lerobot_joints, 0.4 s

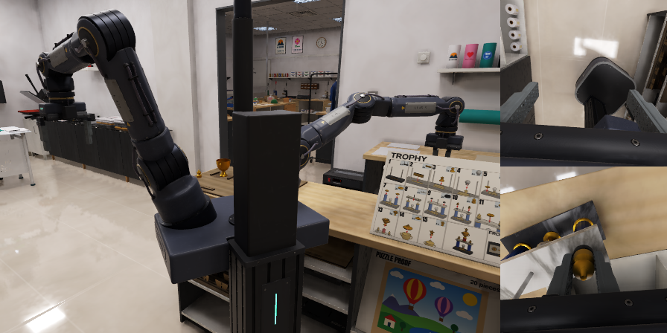R joints 84 48 -65 40 55 92 -53, -70 -783 1055, 0 0 -100, -92 -40 0, 25. L joints 10 -11 -17 100 -21 81 4, 277 439 1184, 0 0 -100, 50 -86 0, 110. Torso joints 590. Base. Camera -768 320 1361, 88 -40 -27, -42 -91 0
{"right_j1.pos": 84.2, "right_j2.pos": 47.6, "right_j3.pos": -65.0, "right_j4.pos": 39.6, "right_j5.pos": 55.2, "right_j6.pos": 91.7, "right_j7.pos": -53.5, "right_grip.pos": 23, "left_j1.pos": 10.3, "left_j2.pos": -10.5, "left_j3.pos": -17.4, "left_j4.pos": 100.2, "left_j5.pos": -21.1, "left_j6.pos": 80.6, "left_j7.pos": 4.2, "left_grip.pos": 100, "t1.pos": 590.3, "forward.pos": 0.0, "left.pos": 0.0, "turn_left.pos": 0.0}

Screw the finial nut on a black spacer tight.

{"right_j1.pos": 83.5, "right_j2.pos": 49.0, "right_j3.pos": -69.9, "right_j4.pos": 39.3, "right_j5.pos": 59.8, "right_j6.pos": 92.7, "right_j7.pos": 1.8, "right_grip.pos": 0, "left_j1.pos": 10.3, "left_j2.pos": -10.6, "left_j3.pos": -17.4, "left_j4.pos": 100.3, "left_j5.pos": -21.1, "left_j6.pos": 80.6, "left_j7.pos": 4.3, "left_grip.pos": 100, "t1.pos": 590.3, "forward.pos": 0.1, "left.pos": 0.0, "turn_left.pos": 0.0}
